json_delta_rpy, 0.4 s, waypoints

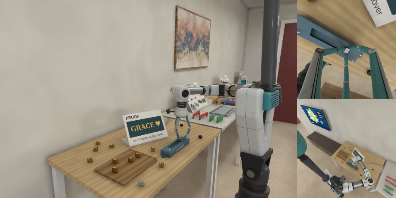R 466 -71 48, 0 0 -100, 15 -99 0, 20, tips 0 -13 198, 16 8 200, -16 8 200. Base. Camera -222 870 544, 70 -68 -21, -69 -72 0

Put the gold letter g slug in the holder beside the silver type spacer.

{"arm": {"position": {"x": -0.6, "y": 0.7, "z": 15.4}, "grip": 0.19, "thumb": {"thumb_x": 0.0, "thumb_y": -10.0, "thumb_z": 0.9}, "index": {"index_x": 4.5, "index_y": 3.6, "index_z": 0.0}, "middle": {"middle_x": -5.1, "middle_y": 3.5, "middle_z": 0.0}}}
